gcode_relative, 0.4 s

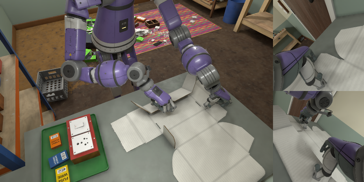R 481 -63 32, 15 6 -99, 91 38 16, 29, tips 16 16 107, 16 78 107, 6 44 74, -10 40 66. L 595 164 2, -4 -8 -100, -46 -88 9, 32, tips 16 -17 107, 15 -84 109, 6 -44 74, -10 -41 66. Base. Camera 820 -409 677, -58 35 -74, 54 84 -3

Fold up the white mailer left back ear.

T1 G91 G1 X0.0 Y0.0 Z0.0 A0.0 B0.0 C0.0 S31.0
T2 G91 G1 X-0.8 Y-1.3 Z11.1 A-3.6 B2.0 C0.0 S16.9
T2 M100 (index) 1.4 4.3 -1.1
